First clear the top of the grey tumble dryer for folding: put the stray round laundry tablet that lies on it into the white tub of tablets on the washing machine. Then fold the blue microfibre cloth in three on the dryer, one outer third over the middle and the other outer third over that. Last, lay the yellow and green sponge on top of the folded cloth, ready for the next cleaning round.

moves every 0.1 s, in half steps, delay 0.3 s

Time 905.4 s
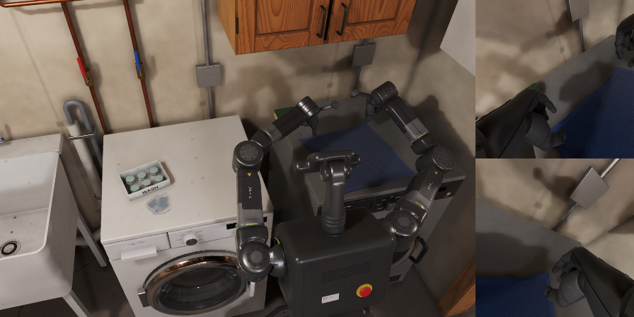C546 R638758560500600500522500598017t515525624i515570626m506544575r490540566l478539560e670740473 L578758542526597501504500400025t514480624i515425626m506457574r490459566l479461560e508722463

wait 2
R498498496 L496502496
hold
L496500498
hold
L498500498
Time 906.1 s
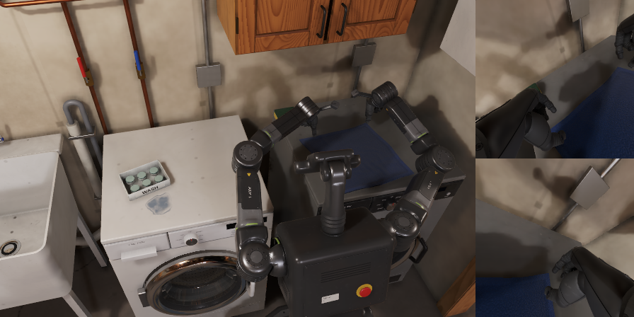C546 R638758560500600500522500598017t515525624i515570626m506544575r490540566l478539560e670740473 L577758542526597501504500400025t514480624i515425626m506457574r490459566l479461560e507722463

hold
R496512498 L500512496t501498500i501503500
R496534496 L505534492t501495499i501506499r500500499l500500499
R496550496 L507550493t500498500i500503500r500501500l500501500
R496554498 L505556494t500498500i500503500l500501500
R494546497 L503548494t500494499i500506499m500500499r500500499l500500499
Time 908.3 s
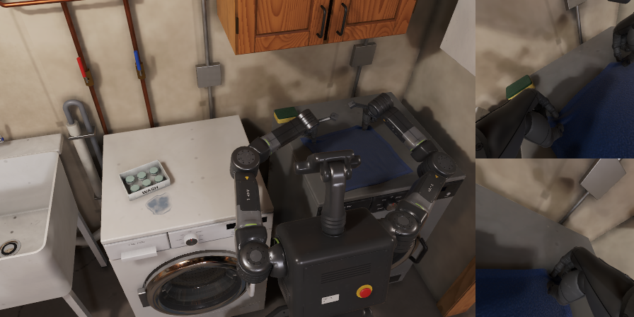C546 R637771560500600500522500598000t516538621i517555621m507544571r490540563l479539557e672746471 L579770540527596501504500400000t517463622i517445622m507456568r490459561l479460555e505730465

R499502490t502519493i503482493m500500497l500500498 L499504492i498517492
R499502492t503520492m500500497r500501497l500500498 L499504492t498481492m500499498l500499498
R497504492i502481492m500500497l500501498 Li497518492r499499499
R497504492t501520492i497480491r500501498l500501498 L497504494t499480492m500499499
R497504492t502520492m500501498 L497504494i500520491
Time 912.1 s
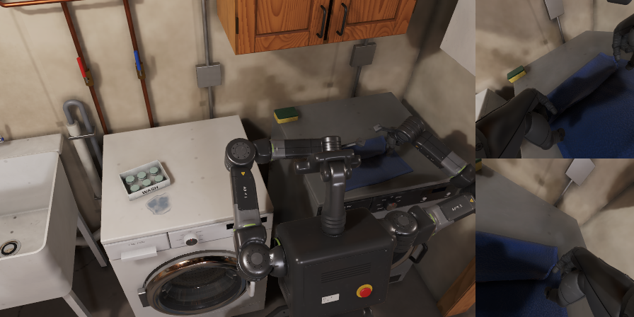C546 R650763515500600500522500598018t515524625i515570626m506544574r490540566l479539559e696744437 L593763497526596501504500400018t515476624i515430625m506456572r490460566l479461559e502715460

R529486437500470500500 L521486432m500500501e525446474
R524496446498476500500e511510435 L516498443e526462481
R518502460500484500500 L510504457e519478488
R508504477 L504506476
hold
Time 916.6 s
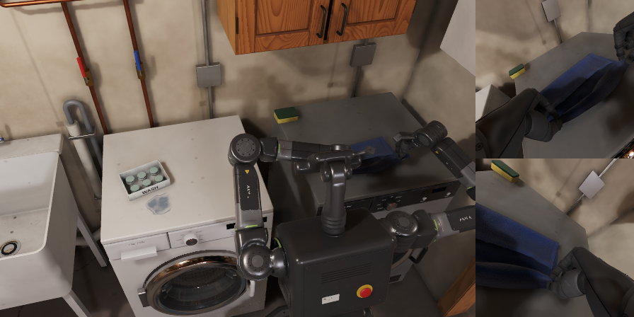C546 R654759510500600500495500600000t515537625i516554626m506544574r490540566l479539559e698744431 L594759489526597501505500400000t517460623i516443624m507455562r490457556l478458551e503708457

R473522564m500500497r500500497l501500498 L476522562
R478534554m500500497l500500498e482500538 L479534552
R484538539m500500497r500500497l500500498 L484538537
R492532521m500500497l500500498 L490532521
R495518508m500500497r500501497l500501498 L495518506
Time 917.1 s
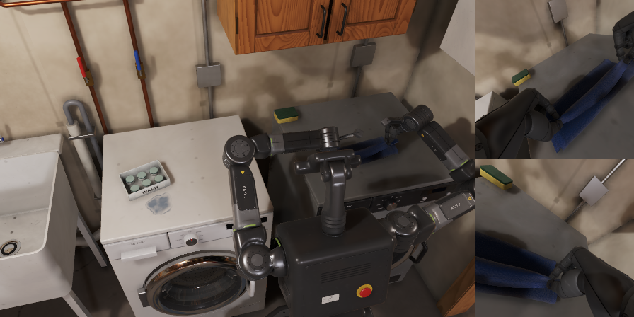C546 R648760527500600500495500600000t515537625i517552626m506544569r490540561l479539555e692744446 L588760506526597501505499400000t517460623i516443624m507455562r490457556l478458551e500713459

Rm500500497l500501498
Rm500500497r500501498
Rm500501498l500501499
Rr499501499l500501499
hold
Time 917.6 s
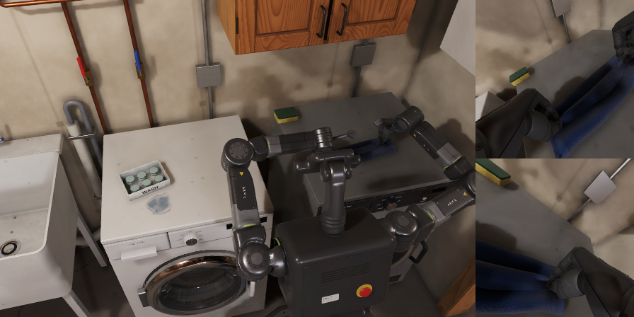C546 R646765531500600500495500600000t515537625i517552626m506544565r490541558l479540552e692744447 L587765510526597501505500400000t517460623i516443624m507455562r490457556l478458551e499716460

Rt503528488i505474487 Lt501478490i504522490m500500501r500500501
R498500500t501506497i501497498m500499504r500500502l501499502 L498502500t500491496i502510496m500500503r500501502l500501501
R498500504t500477500i499527501m500499509r500499507l501498506 L497502506t499508500i500494500m500503507r500502506l501501504
R495500512t500464499i499539499m500500508r500499506l501498507 L495502512t498516501i498488501m500502510r500503507l501502505
R490500519t500462499i499540498m500500507 L492500517t497517501i498486501r500501507l501502507
R487500525t499479499i499521498m500500504r500500502l500500503 L487500525t498512501r500500505
R485498533t500493499i500505499r500500502l500500502 L485498533t500504500i500497500m500499502r500500502l500501503
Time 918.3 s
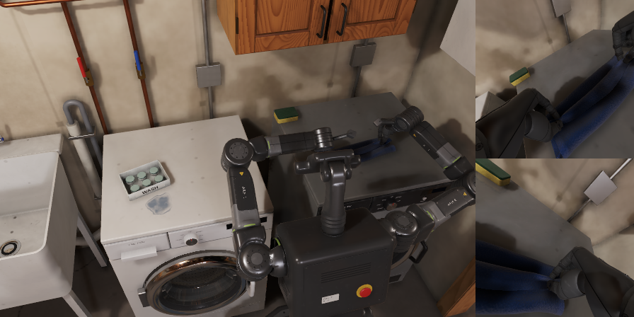C546 R646765532500600500495500600009t515529625i516564627m506544569r490541561l479540555e691744448 L586765511526597501505500400000t517463623i517441624m507457567r490459560l478459553e499717460

R484494539r500500502 L482494538r500500501e504504502
R476488542t500501500r500500502 L478488536t500499500e502498500
R461480542 L471478527i500501500
R439476542 L461468512
R415472544 L450462501
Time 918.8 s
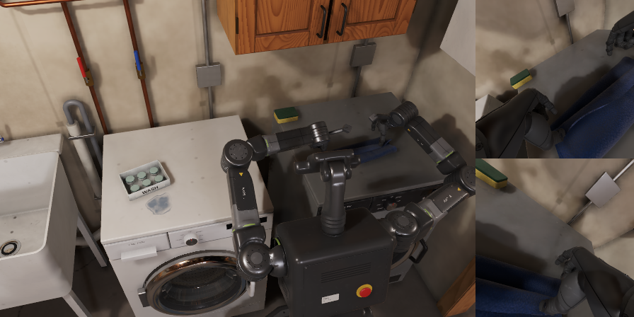C546 R643764541500600500495500600052t515501624i515593625m506544574r490541565l479539560e686743457 L583764519526597501505499400019t515477624i515430625m507456574r490460566l478461559e499718461

R399474544502498500500 L441460492
R393478541506496501500 L435460487
R391482539508492501500 L432460481e444482476
R390482537510490501500 L430462479e441482470
R388484537512490501500 L430462475e443482468
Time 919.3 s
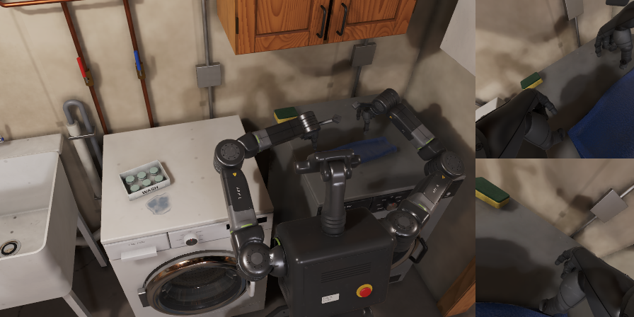C546 R624758552500600500494500600052t515501624i515592625m506544574r490541566l479539560e670740473 L572755521526596501505500400018t515476624i515430625m507456574r490460566l478461559e488715457

R390488535512490501500 L428468475
R390488537514488503500 L426468472
R390488535514488503500 L424472472
R388492537514488503500 L426472472
R388494537512488501500 L428476475
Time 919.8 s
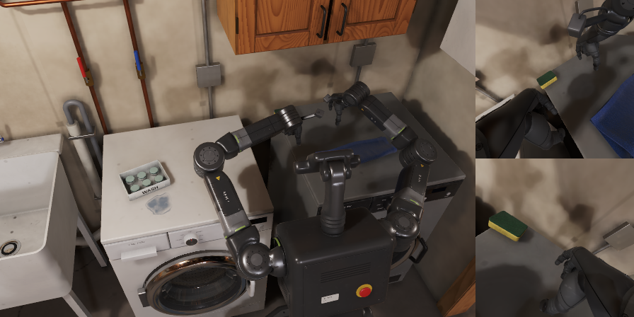C546 R596754563498600509486491599052t515501624i515592625m506544574r490541566l479539560e651737483 L554746516526596501505500400018t515476624i515430625m507456574r490460566l478461559e473712449

R392496537512488501500 L432482477e454500463
R398496534510490501500 L440486480
R410500531508494503500 L446490482
R429500525508496503500 L455492485
R452502517 L467496489
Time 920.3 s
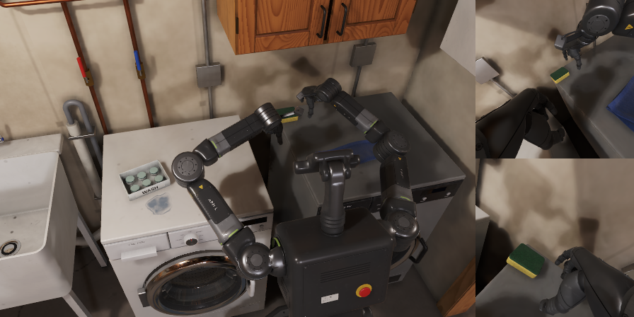C546 R568752573495598518475481595052t515501624i515592625m506544574r490541566l479539560e628735489 L536740510526596501505500400018t515476624i515430625m507456574r490460566l478461559e460712439

R477500508504498500500 L485500492
hold
hold
hold
hold
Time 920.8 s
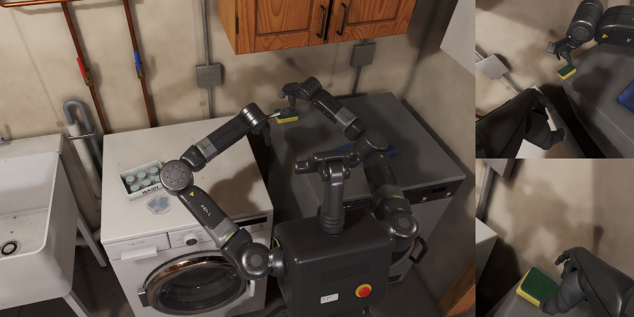C546 R554751578494597522473477593052t515501624i515592625m506544574r490541566l479539560e616734489 L527738508526596501505500400018t515476624i515430625m507456574r490460566l478461559e455714436

L500500498
R502502496
L502500498
hold
hold
hold
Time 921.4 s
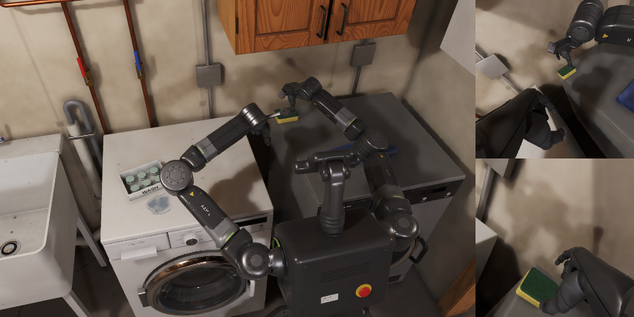C546 R555752578494597522473477593052t515501624i515592625m506544574r490541566l479539560e617734489 L528738508526596501505500400018t515476624i515430625m507456574r490460566l478461559e455714436

R501524506500502500500
R501550512500506500500
R501566514
R499562510500504500500
R502550504
R500538500
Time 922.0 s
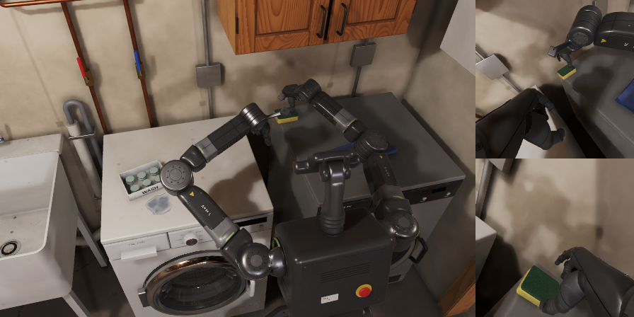C546 R555758580494597522475477594052t515501624i515592625m506544574r490541566l479539560e616738490 L528738508526596501505500400018t515476624i515430625m507456574r490460566l478461559e455714436

R502520500 L500500498
hold
hold
hold
Rt500505500i499492500
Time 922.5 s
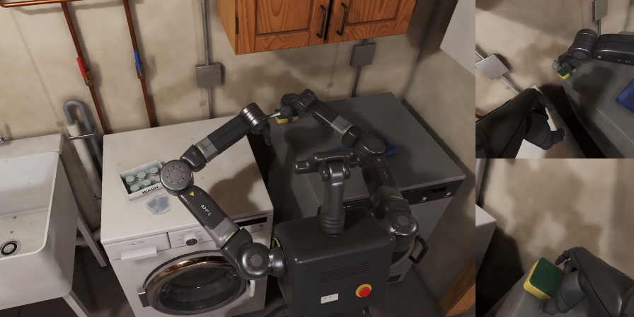C546 R555768581495597522476477594052t515501624i515592625m506544574r490541566l479539560e616742490 L528738508526597501505500400018t515476624i515430625m507456574r490460566l478461559e455714436

Rt500511500i499487500
Rt500511500i500486500
Rt500511500i500494500
Rt500510500i500495500
Ri500495500
Rt500503500
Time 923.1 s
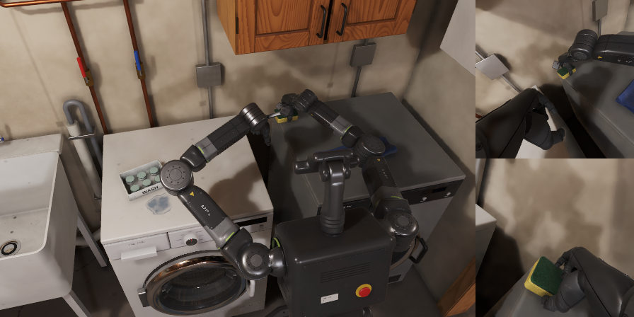C546 R555767581495597522476477594037t515510625i515581625m506544574r490541566l479539560e616742490 L528738508526596501505500400018t515476624i515430625m507456574r490460566l478461559e455714436

Rt501503499
Ri501495500
Rt500504500
Rt500505500
Rt500504500
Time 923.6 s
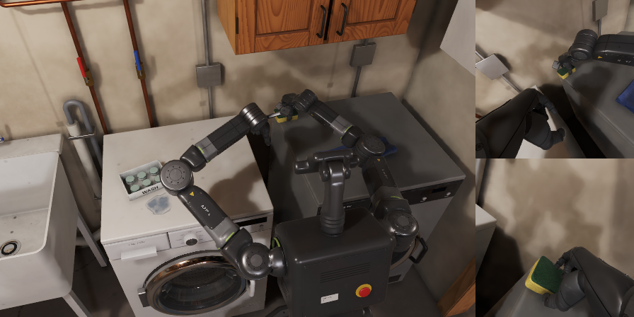C546 R555767581495597522476477594034t515513624i515580625m506544574r490541566l479539560e616742490 L528738508526596501505500400018t515476624i515430625m507456574r490460566l478461559e455714436

Rt501509499i501492499m500500498r500500498l500500498
Rt501513499i501488499m500500497r500500497l501500497
R503494494i501488499
R505480490t501512499i501488499m500500497r500500497l501501497
R516462480t500512498i501489498m500500497r500500497
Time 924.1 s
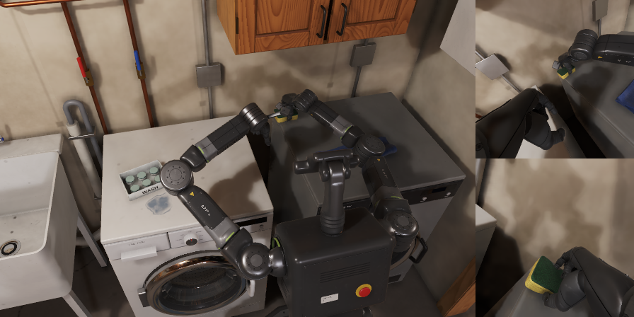C546 R555767581495597522476477594030t515516624i515577625m506544573r490541564l478539558e616742490 L528738508526596501505500400018t515476624i515430625m507456574r490460566l478461559e455714436

R530452465t500510498m500500497l500500498
R547452449t500507499i500493499m500500497r500500497l500500498
R561456434500498500500t500504500i500496500m500500497l500500498
R572468425t500503500i500497500r500501498
R576476421498496500500t500503500m500500499r500501500
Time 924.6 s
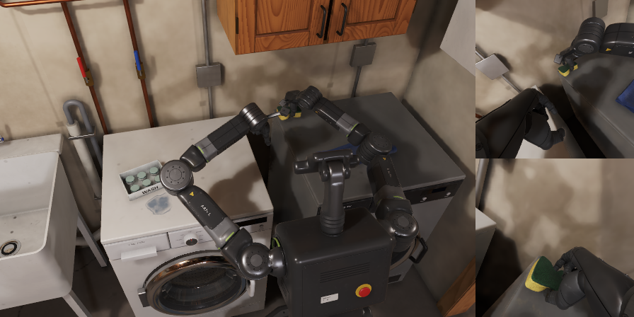C546 R560759575494597522476477594023t515520624i516572625m506544568r490540560l479540555e626738490 L528738508526596501505500400018t515476624i515430625m507456574r490460566l478461559e455714436

R579484420498496500500i500496499m500500502r500501502l500500502
R576490421498496500500t500504500i500496500m500500503r500500503
R579494420498496500500t500504500i500496500m500500504r500500503l500500503
R579498420498496500500i500496500r500499502
R579502420t500504499m500500502r500499502l501499502
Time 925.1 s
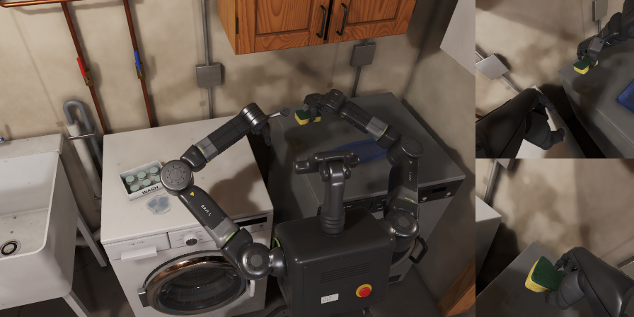C546 R579752556494597523473477594027t515517625i515575626m506544568r490541561l478540555e652738483 L528738508526596501505500400018t515476624i515430625m507456574r490460566l478461559e455714436

R579504420498496500500i501496499m500500502
R579508420r500500502
R578508422498496500500l500500501
R576512423t501507499i501494499m500500501
R570512429500496500500t501511499i501489499m500500499r500500499l500501499
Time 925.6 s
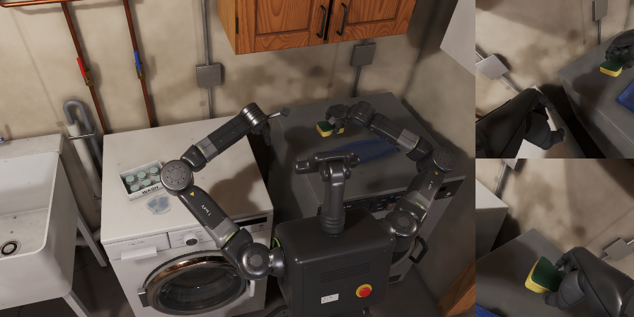C546 R598752537493597522471477593029t515516625i515577626m506544572r490540564l479539558e674741469 L528738508526596501505500400018t515476624i515430625m507456574r490460566l478461559e455714436

R559514438t501515498i501485498m500500497r500500497l501500497
R547510449t501515498l501501497
R532508465t501510498i501490498m500500497r500500497
Rt501507499i501494499m500500497r500500497l500500498
Rt500505499i500495499m500500497l500500498
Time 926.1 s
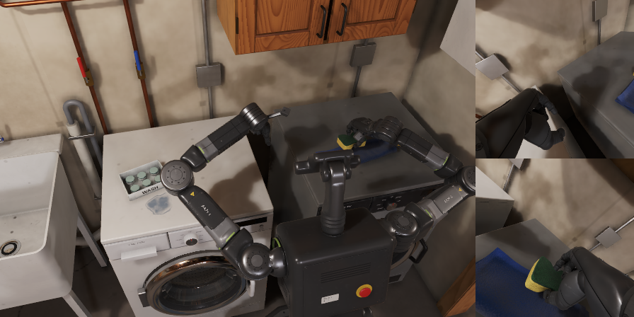C546 R615755520493597522469476592022t515521624i515572625m506544570r490540562l479539556e690743450 L528738508526597501505500400018t515476624i515430625m507456574r490460566l478461559e455714436

Rt500504500i500497500r499501499
R500500498t500503500m500500501l500500501
Ri501497500m500500502r500501502
Rt500504499m500500503l500500502
Rm500500503r500500503l500500502
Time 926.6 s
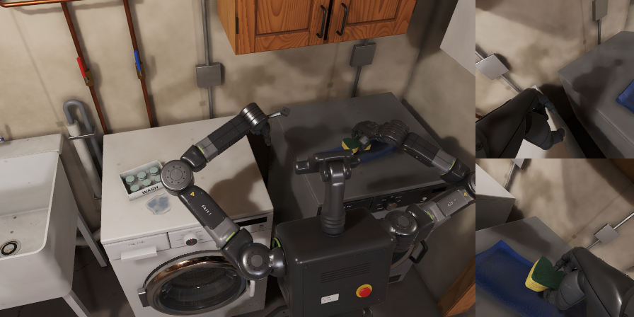C546 R617756518493597522469477592025t515519625i515574626m506544566r490541559l479540554e692744447 L528738508526597501505500400018t515476624i515430625m507456574r490460566l478461559e455714436

R500504498i500496499m500500503l501500502
R506518503t500505500r500499502
R514534505m500500502l501499502
R512538505t500505500r500500501
R508532503500500500500r500500501
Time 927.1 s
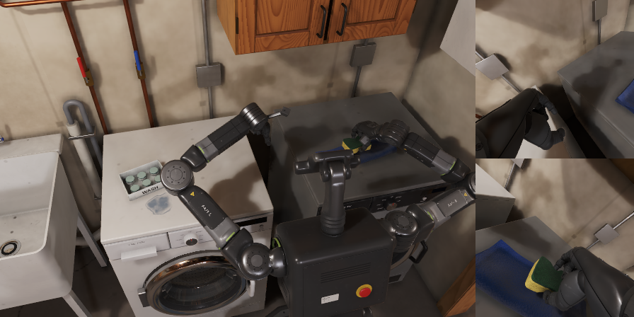C546 R617757519493597522469477592028t515517624i515576626m506544571r490541563l479540557e692744447 L528738508526597501505500400018t515476624i515430625m507456574r490460566l478461559e455714436

R502518500m500500501
hold
hold
hold
hold
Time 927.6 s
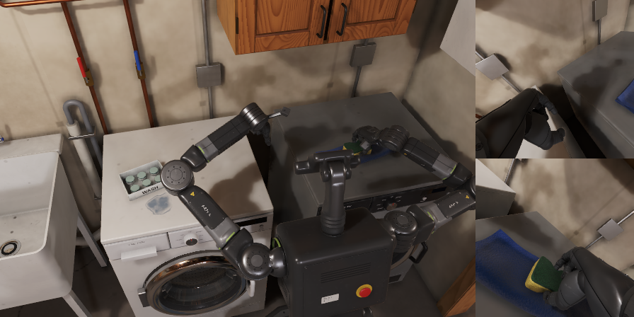C546 R619763520493597522469477592028t515517625i515576626m506544573r490540564l479539558e693745444 L528738508526597501505500400018t515476624i515430625m507456574r490460566l478461559e455714436

R498500498
Rr500500501
hold
R498500498
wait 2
Rt500503500i500497500
Rt500496500i500504500m500500501l500500501
Rt500489500i500512500r500500501
Rt501487499i501513499m500500501
Rt501489499i501511499
Rt501494499
Rt500498500i500502500
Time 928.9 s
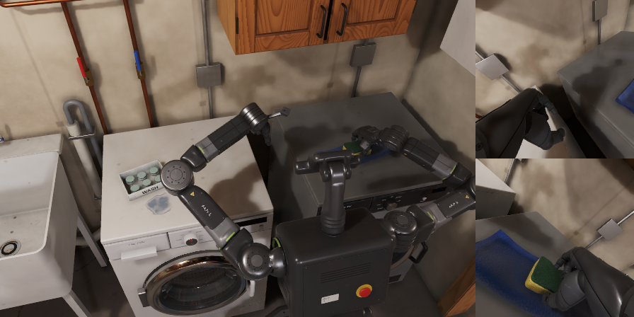C546 R619763520493597522469477592040t514509625i514584626m506543574r490540566l479539559e693745444 L528738508526597501505500400018t515476624i515430625m507456574r490460566l478461559e455714436

hold
R500488496
R501468492t500501500i500499500
R505442486
R510420477
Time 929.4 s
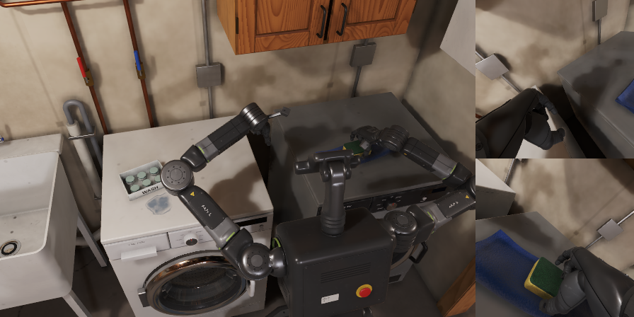C546 R619762520493597522469477592051t515501624i515592625m506543574r490540566l479539559e693745444 L528738508526597501505500400018t515476624i515430625m507456574r490460566l478461559e455714436

R522408462
R534414443
R546436428
R550464423
R548486428
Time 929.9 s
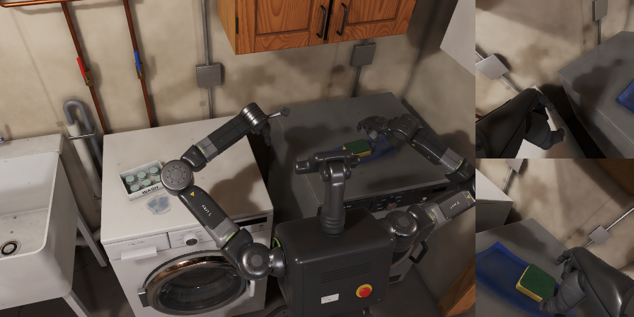C546 R624743512493597522469477592050t515502624i515591625m506544574r490540566l479539559e693742444 L528738508526597501505500400018t515476624i515430625m507456574r490460566l478461559e455714436

R538498442
R524500462
R508502481
hold
hold
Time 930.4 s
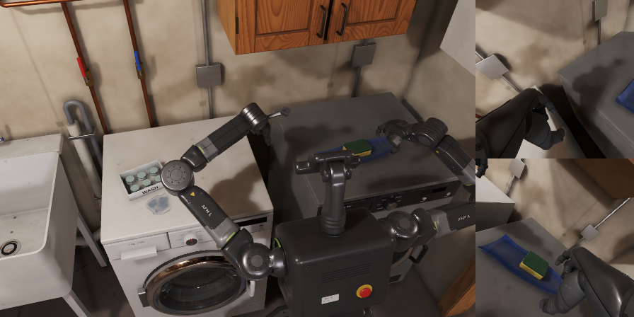C546 R634738497493597522469477592050t515502624i515591625m506544574r490540566l479539559e699743428 L528738508526597501505500400018t515476624i515430625m507456574r490460566l478461559e455714436

hold
hold
hold
hold
hold
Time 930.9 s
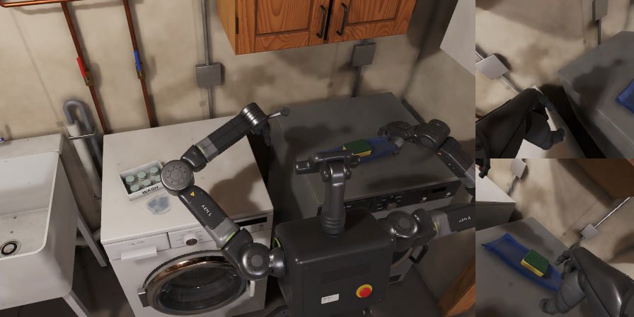C546 R634738496493597522469477592050t515502624i515591625m506544574r490540566l479539559e699743428 L528738508526597501505500400018t515476624i515430625m507456574r490460566l478461559e455714436

hold
hold
hold
hold
hold
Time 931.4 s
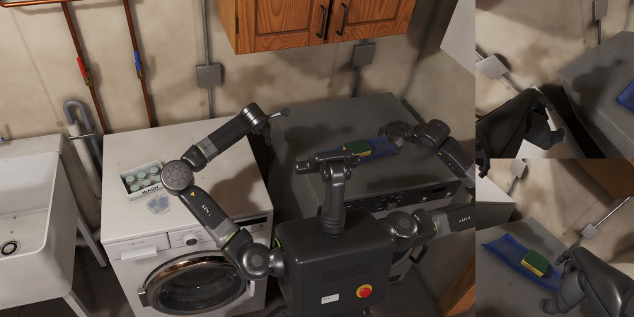C546 R634738496493597522469477592050t515502624i515591625m506544574r490540566l479539559e699743428 L528738508526597501505500400018t515476624i515430625m507456574r490460566l478461559e455714436

done
